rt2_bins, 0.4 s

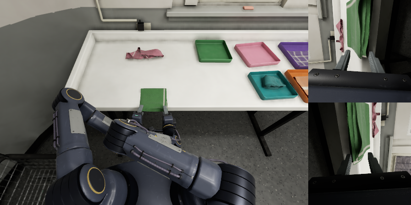R 480 -61 9, 97 10 -24, 24 2 97, 39. L 481 77 11, 94 -15 -31, -31 5 -95, 45. Base. Head 0 56. Camera 44 2 748, 56 0 -83, 0 -100 0

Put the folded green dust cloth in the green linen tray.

0 135 128 136 128 128 128 178 135 126 135 127 126 128 180 128 128 128 128 128
